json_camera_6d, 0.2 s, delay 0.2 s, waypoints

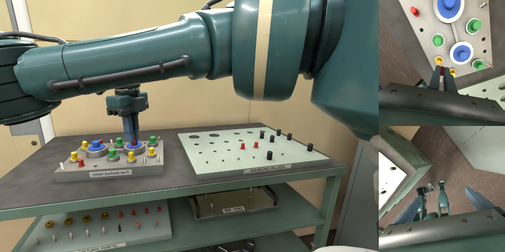R 583 -89 429, 1 96 29, 94 9 -33, 110. L -161 31 562, 2 96 29, 44 -27 86, 10. Base. Camera 292, -1 -96 -29
{"right": {"position": [0.583, -0.089, 0.429], "rotation": [0.345, -0.272, 0.898, 0.938, 0.091, -0.333], "gripper": 0.110}, "left": {"position": [-0.161, 0.031, 0.562], "rotation": [-0.896, -0.110, 0.431, 0.444, -0.267, 0.855], "gripper": 0.010}, "base": [0.000, 0.000, 0.000]}

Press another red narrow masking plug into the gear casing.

{"right": {"position": [0.584, -0.089, 0.429], "rotation": [0.345, -0.273, 0.898, 0.938, 0.091, -0.333], "gripper": 0.110}, "left": {"position": [-0.249, 0.058, 0.540], "rotation": [-0.893, -0.115, 0.435, 0.449, -0.264, 0.853], "gripper": 0.000}, "base": [0.000, 0.000, 0.000]}
